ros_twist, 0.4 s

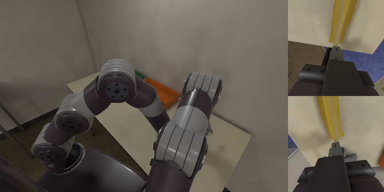R 516 -194 126, 1 0 -100, 29 96 0, 2. L 289 -123 125, 0 0 -100, -29 -96 0, 2. Base. Camera -16 -210 760, 67 40 -62, 49 -87 -3

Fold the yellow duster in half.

right_twist: {linear: {x: 0.001, y: -0.003, z: 0.038}, angular: {x: 0.00, y: 0.00, z: 0.00}}
right_gripper: {position: 0.000}
left_twist: {linear: {x: 0.002, y: -0.001, z: 0.039}, angular: {x: 0.00, y: 0.00, z: 0.00}}
left_gripper: {position: 0.000}
cmd_vel: {linear: {x: 0.000, y: 0.000}, angular: {z: 0.000}}
